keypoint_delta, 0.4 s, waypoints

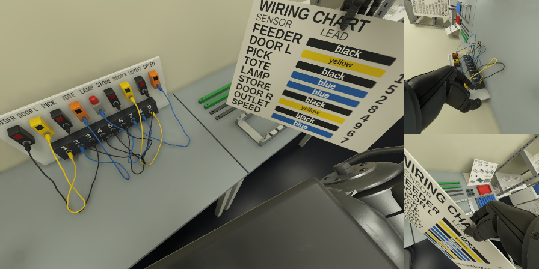R 304 173 415, -8 96 -26, 34 27 90, 0, tips 13 33 104, 18 43 105, 3 43 104, -11 42 102, -23 42 91. L -516 440 4, -49 74 46, -68 0 -73, 14, tips 13 -21 104, 13 -58 105, 6 -37 62, -9 -33 56, -18 -33 50. Base. Head -26 54. Camera 1532, 0 81 58, 100 0 0

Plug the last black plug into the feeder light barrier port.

R383526470504491477499494477t502530483i497478487m501495497r501497499l500500500 L500500500497500497503500503t499500500i500500500m500500500l500500500 B500500500
